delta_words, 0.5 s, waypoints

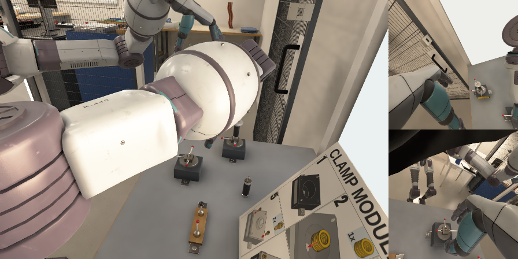R 19 349 535, 0 100 -1, -80 1 60, 57, tips 21 19 153, 30 97 154, 5 97 154. L 17 161 734, 0 100 0, -97 0 -24, 119, tips 21 14 152, 30 -130 154, 6 -130 154. Base. Camera 496, 2 52 86, 100 -3 0

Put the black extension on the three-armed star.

R right 27 up 11 near 22 cw 21 open 6t500496500i500503501m500504500 L down 1 tipaway 0 B500500500
